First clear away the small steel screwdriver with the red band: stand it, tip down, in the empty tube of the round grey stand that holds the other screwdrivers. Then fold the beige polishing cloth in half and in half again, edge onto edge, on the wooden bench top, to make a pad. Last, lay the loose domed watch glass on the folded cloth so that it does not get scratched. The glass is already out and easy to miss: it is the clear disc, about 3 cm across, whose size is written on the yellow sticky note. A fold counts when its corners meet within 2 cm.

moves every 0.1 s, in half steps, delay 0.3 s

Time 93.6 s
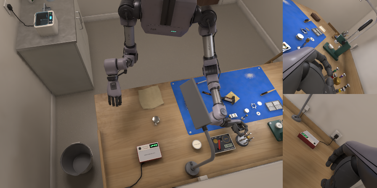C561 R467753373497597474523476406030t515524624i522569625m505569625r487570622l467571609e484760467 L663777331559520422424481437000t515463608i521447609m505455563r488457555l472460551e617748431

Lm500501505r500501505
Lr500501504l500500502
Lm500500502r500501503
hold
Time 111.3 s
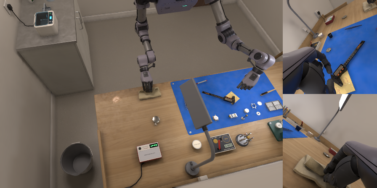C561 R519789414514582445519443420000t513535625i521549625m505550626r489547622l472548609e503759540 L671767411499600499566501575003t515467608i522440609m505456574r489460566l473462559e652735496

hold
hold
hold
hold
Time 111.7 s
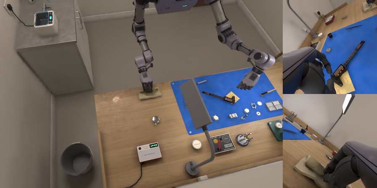C561 R519789414519582446526443422000t513535625i521549625m505550626r489547622l472548609e497759538 L671767411499600499566502575003t515467608i522440609m505456574r489460566l473462559e652735496

Rt504524491i499487494l500501500
Rt503514495i500497498m500501498r499507500l499503500
Rt502499499i501511501m500514501r499513501l497515501
Rt502490499i502517500m500520501r498520500l496518501
Rt501487500i502517499m500516499l497513500
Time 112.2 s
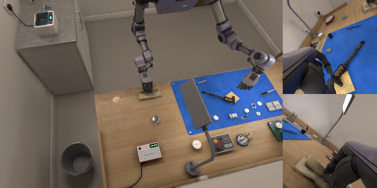C561 R519789414519582446526443422000t513535625i521549625m505550626r489547622l472548609e497759538 L671767411499600499566502575003t515467608i522440609m505456574r489460566l473462559e652735496

Rm500507499
Rt500495501i500504500l499505499
hold
R499500506t500497501
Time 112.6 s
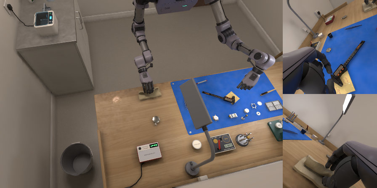C561 R519789414519582446526443422025t515528624i522567625m505568625r487567622l468565610e497759538 L671767411499600499566502575003t515467608i522440609m505456574r489460566l473462559e652735496

R497494519
R493490528
R493484533
R492474530t500501500
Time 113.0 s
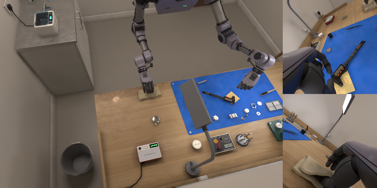C561 R519789414519582446527443422027t515526624i522568625m505569625r487568622l467569609e497759538 L671767410499600499566502575003t515467608i522440609m505456574r489460566l473462559e652735496

R494460527
R495454522501496503500
R502458513502486505500
R508472502503474511500
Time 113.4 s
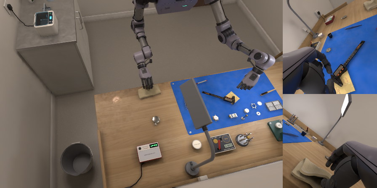C561 R518784421519582446527443422029t515524625i522568625m505569625r487568622l467569609e495757545 L671767411499600499566502575003t515467608i522440609m505456574r489460566l473462559e652735496

R510484494504468514500
R511494492506466515500
R512498491506466515500
R512498491506464515500
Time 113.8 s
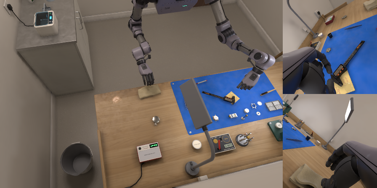C561 R519777423520584450540446426028t515525625i522568625m505569625r487568622l467569609e490756545 L671767411499600499566502575003t515467608i522440609m505456574r489460566l473462559e652735496

R512498491506464515500
R512498491506464515500
R514500492506466515500
R514500492506466515500
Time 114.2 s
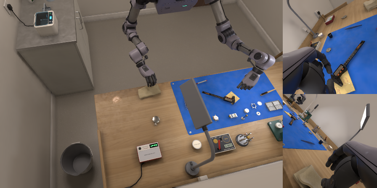C561 R521776422522588459563455437028t515525625i522568625m505569625r487568622l467569609e478757535 L671767411499600499566501575003t515467608i522440609m505456574r489460566l473462559e652735496

R514498492506466515500
R512498491506464515500
R512498491506464515500
R514498492506466515500
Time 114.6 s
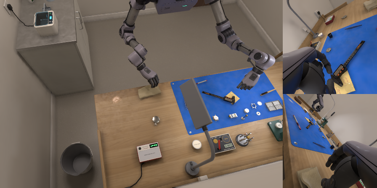C561 R524777420521592468581465454028t515525625i522568625m505569625r487568622l467569609e473757523 L671767411499600499566501575003t515467608i522440609m505456574r489460566l473462559e652735496

R517498491506466515500
R517498491506466515500
R514498492506468515500
R514498492505466516500
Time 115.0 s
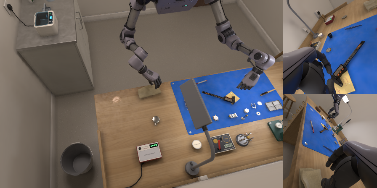C561 R527776419518595476594476476028t515525625i522568625m505569625r487568622l467569609e475757510 L671767411499600499566501575003t515467608i522440609m505456574r489460566l473462559e652735496

R514500492505464516500
R515500490506466515500
R514498492506468515500
R513502493506470515500
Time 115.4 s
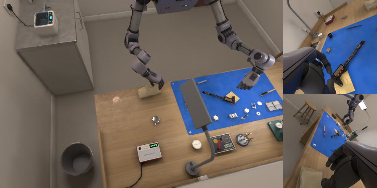C561 R530776417512598483599488500028t515525625i522568625m505569625r487568622l467569609e484757498 L671767411499600499566501575003t515467608i522440609m505456574r489460566l473462559e652735496

R512512495504474514500
R509522496503482511500
R505528498502490505500
R501528498
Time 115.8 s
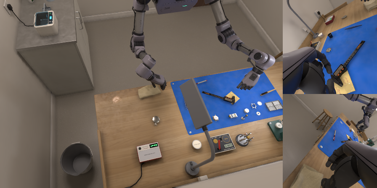C561 R532777416505599489597497523028t515525625i522568625m505569625r487568622l467569609e495756488 L671767411499600499566501575003t515467608i522440609m505456574r489460566l473462559e652735496

hold
R500504500
hold
hold
